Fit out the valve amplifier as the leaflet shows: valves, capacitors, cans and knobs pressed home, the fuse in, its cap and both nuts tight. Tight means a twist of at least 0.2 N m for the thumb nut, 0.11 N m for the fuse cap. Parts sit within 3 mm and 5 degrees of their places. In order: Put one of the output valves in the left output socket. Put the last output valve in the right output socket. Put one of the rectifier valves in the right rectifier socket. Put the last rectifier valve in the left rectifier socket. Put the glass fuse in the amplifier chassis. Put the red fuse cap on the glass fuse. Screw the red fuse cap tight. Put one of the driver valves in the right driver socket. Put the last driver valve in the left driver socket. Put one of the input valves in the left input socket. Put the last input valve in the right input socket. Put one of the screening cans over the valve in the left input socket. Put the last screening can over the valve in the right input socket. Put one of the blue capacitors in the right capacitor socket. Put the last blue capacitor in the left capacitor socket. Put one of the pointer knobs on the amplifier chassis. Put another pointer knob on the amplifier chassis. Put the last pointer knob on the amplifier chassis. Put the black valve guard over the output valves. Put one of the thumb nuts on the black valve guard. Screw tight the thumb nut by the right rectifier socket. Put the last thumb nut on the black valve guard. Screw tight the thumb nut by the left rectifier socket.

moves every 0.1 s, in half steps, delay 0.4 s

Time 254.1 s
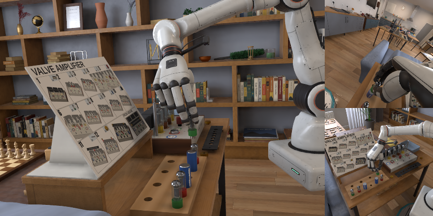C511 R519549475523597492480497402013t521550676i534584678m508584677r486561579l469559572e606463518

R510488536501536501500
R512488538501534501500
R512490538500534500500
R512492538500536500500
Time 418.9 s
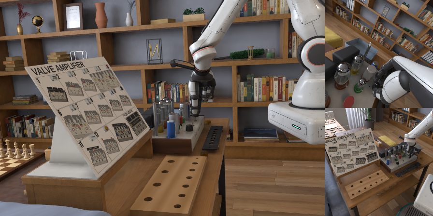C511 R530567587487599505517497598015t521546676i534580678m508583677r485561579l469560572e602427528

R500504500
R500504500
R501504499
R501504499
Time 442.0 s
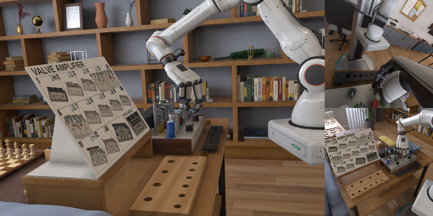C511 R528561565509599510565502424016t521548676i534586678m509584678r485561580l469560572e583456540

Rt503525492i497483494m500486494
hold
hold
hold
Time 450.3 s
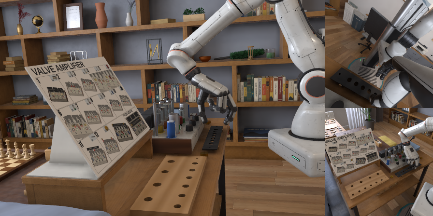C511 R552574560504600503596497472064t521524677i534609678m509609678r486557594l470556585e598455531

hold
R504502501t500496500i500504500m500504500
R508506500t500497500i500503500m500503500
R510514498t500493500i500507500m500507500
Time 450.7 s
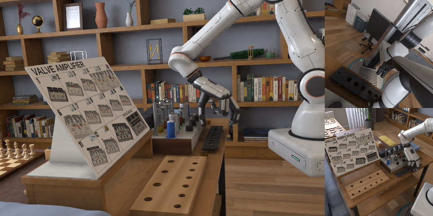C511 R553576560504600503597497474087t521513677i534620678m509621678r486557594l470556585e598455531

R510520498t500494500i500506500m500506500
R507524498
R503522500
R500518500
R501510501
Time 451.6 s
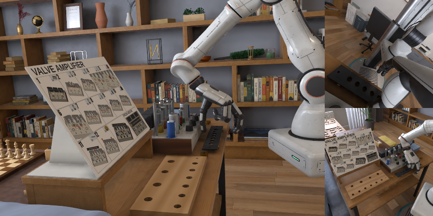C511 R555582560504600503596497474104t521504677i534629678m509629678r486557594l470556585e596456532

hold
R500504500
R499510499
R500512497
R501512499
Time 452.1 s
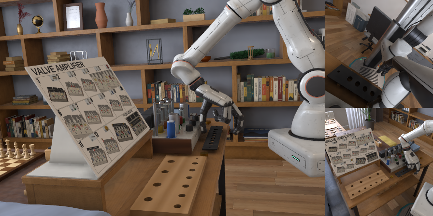C511 R555583560504600503597497474104t521504677i534629678m509629678r486557594l470556585e596456532

R500512500
R500512500
R501510499
R503508500
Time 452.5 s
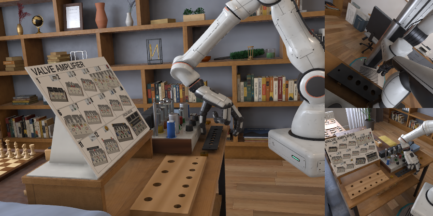C511 R555585560504600503597497474104t521504677i534629678m509629678r486557594l470556585e594456533

hold
hold
R500498500
hold
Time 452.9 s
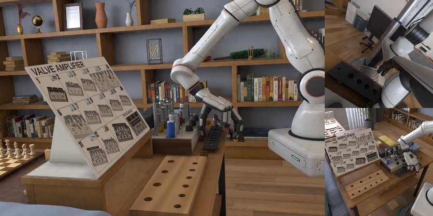C511 R554587560504600503597497474104t521504677i534629678m509629678r486557594l470556585e593457533

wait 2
Rt500503500i500496500m500495500
hold
Rt500503500i500496500m500495500
Rt500503500i500497500
hold
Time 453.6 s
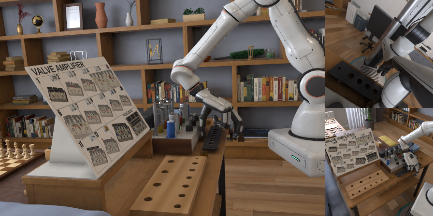C511 R554588560504600503597497474104t521504677i534629678m509629678r486557594l470556585e593457533

Rt501500500i499500500m500499500
Rt501507500i499497500m500495499r500500498l500500498
Rt501515500i499494500m500492499r500500496l500500496
Rt501518500i500491500m500491499r500500496l501500496
Rt499496500i501503500m500505501r500500502l500500502
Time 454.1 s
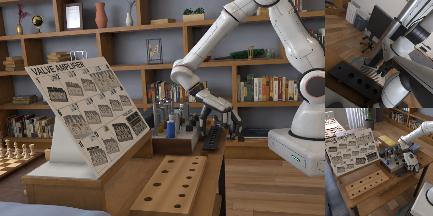C511 R554588560504600503597497474095t521507677i534624678m509624678r486557594l470556585e593457533

Rt499488500m500508501r500500503l500500503
Rt499488499r500500503
hold
Rt500500499r500500501
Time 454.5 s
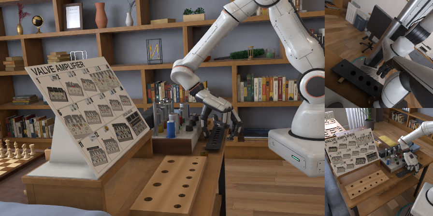C511 R554588560504600503597497474079t522517677i533619678m509617677r486557590l470556582e592457533

Rt500506500i500496500m500495500
hold
Ri500496500m500495500
R503500500t500503500i500499499m500499499
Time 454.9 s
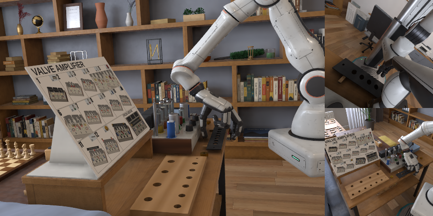C511 R554588560504600503597497474093t521509676i534623678m509623678r486557593l470556584e593457533

Rt500509500i499497500m500496499r500500497l500500498
R500500500t500501500i500499500m500499500r500500501l501500500
Rt500501500i500497500m500498500r500500501l500500501
Rt500502500i500495500m500495500
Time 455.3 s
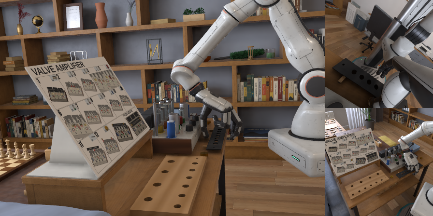C511 R554588560504600503597497474082t521515676i534619678m509618678r486557594l470556584e593457533

Ri500495500m500495500
Ri500499500m500499500
Rt501511499i500495499m500496499r500500497l501500497
Rt500501500i500498500m500499500r500500499l501500500
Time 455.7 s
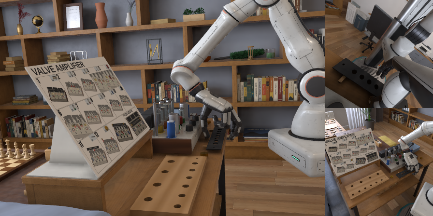C511 R554588560504600503597497474077t521518676i534617678m509616678r486557594l470556584e592458533

Rt500506500i500496500m500496500r500500498l501500498
Rt501515498i499491500m500491499r500501496l500500497
Rt502527495i499485498m499486497r500500496l501500496
Rt499498500i501500500m500501500r500500503l500500503
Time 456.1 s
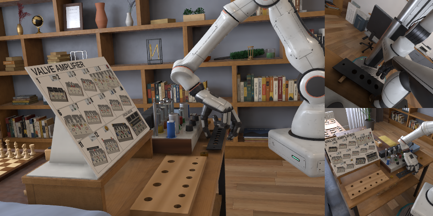C511 R554588560504600503597497474063t522526676i534610677m509610677r486557592l470556583e592458533

Rt499499501i500499500m500500501l500500504
Rt500511498i499493499m500494499r500500501l500500501
Rt502524495i499487498m500488497r500500496l501500496
Rt502527493i499486497m500487496
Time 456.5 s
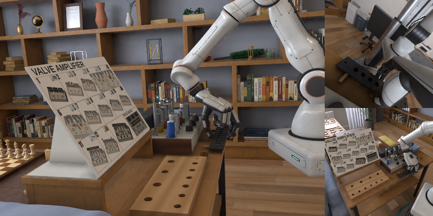C511 R554588560504600503597497474049t522534676i533605678m509605677r486557589l470556581e592458533

Rt502528493i499485497m499486496r500500496l501501496
Rr500500496l501501496
Rr500501496
Rr500501496l500501497
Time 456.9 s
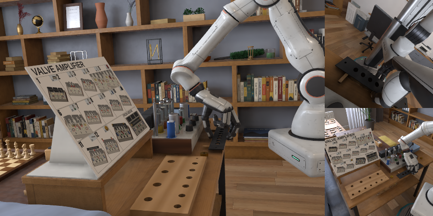C511 R554588560504600503597497474049t522534676i533604678m509604677r486557590l470556581e592458533

Rr500501496l500501497
hold
Rm500487497r499501497l500501497
hold
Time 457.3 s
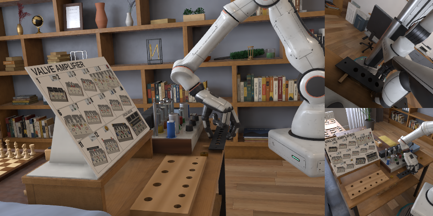C511 R554588560504600503597497474048t521534676i534603678m508603677r486557586l471557577e592458533

R503496500
R501492501r500502499l500501499
R501490501
R500488500
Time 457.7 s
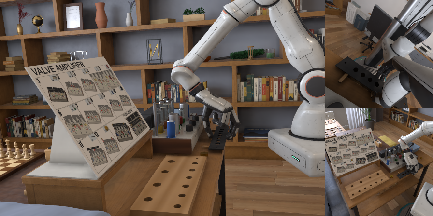C511 R554588560504600503597497474048t521534676i534603678m509603677r486558581l470558574e592458533

R501484499
R501482499
hold
hold
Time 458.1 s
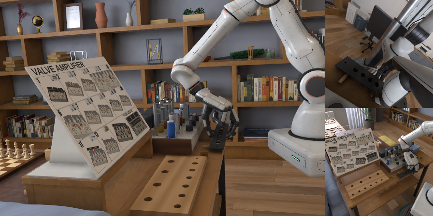C511 R555587560504600503597497474048t521534676i534603678m509603678r486560580l469560572e593457533

hold
hold
R501496501
R501490501e499492501
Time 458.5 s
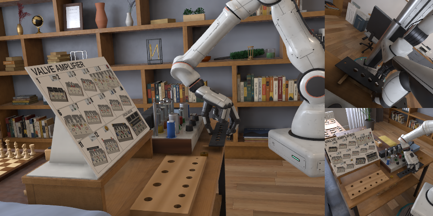C511 R555585560504600503597497474048t521534676i534603678m509603678r486560580l469560572e595456533

R501476499e499478501
R501462499e500464500
R501450499e503458500
R501446501e504456498
R501452501e501458499
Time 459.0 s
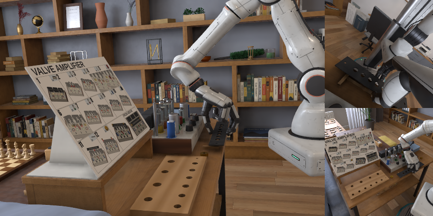C511 R555583560504600503597497474048t521534676i534603678m509603678r486560580l469560572e595456533

R501456499e500460500
R501460499e497460500
R501458499e499460501
R501458501e499460501
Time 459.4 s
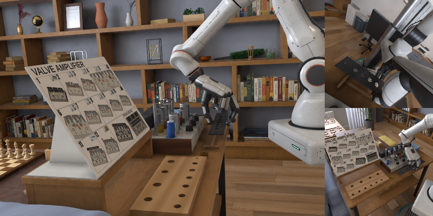C511 R555573560504600503597497474048t521534676i534603678m509603678r486560580l469560572e595447532

R501458501e500460500
R500462500e496460502
R501474499e492466503
hold
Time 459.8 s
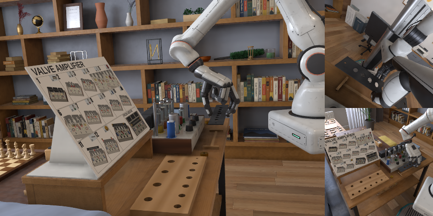C511 R555564560504600503597497474048t521534676i534603678m509603678r486560580l469560572e595438532

hold
hold
hold
hold
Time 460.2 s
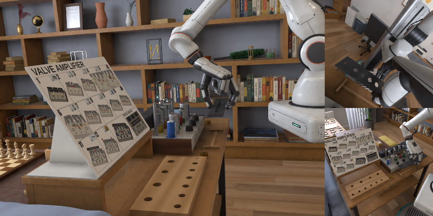C511 R554557560504600503597497474048t521534676i534603678m509603678r486560580l469560572e594429533

R492484503
R478468507
R465454509
R455446511
R448446512
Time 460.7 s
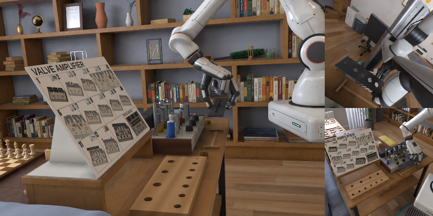C511 R555557560504600503597497474048t521534676i534603678m509603678r486560580l469560572e594429533

R445448512
R440454516500498500500
R436464517
R432476519
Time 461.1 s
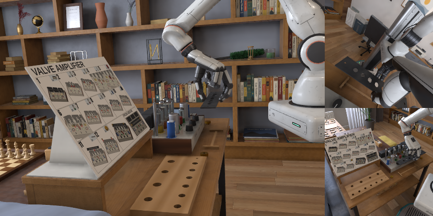C511 R547548562504600503597497474048t521534676i534603678m509603678r486560580l469560572e594429533

R427486520
R425494521
R425498521
R427498520
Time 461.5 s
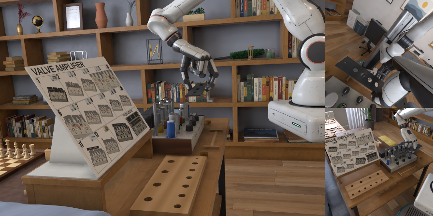C511 R534538565504600502597497475048t521534676i534603678m509603678r486560580l469560572e587433535

R429498519
R436500517
R447504514
R465512509
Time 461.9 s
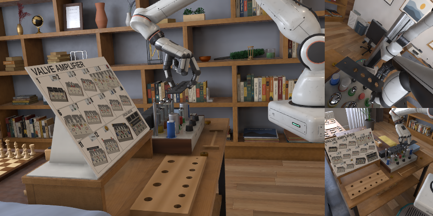C511 R519536569505600502597496475048t521534676i534603678m509603678r486560580l469560572e574443539

R485518505
R496512502
hold
hold
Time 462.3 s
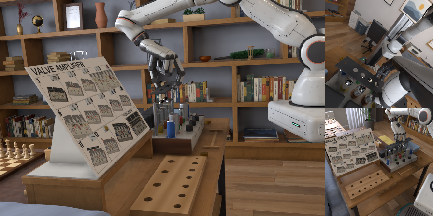C511 R503537573505600502597496475048t521534676i534603678m509603678r486560580l469560572e563455542

R503496500
hold
hold
R503498500499500501500
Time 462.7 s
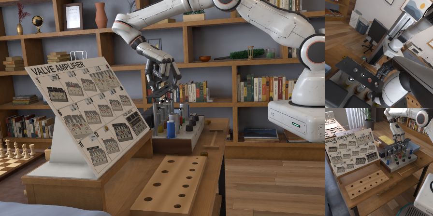C511 R500540574504600502597496475048t521534676i534603678m509603678r486560580l469560572e561458543

R504500498
R504502498500500503500t504528493m499486496r499501499
R504502498
R504498498499500501500
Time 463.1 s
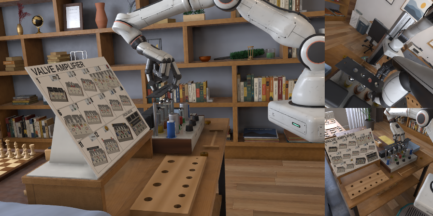C511 R500540574504600502597497475048t521534676i534603678m509603678r486560580l469560572e561457543

hold
hold
R501498499
hold
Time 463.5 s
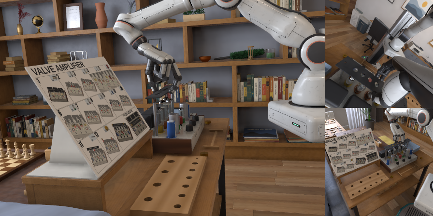C511 R501541574502600502597498475048t522534676i534603678m508603677r486561579l469560572e562456543

Rt501528492m500487496r500501500
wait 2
R503498497500498500500
hold
R503498497500498503500
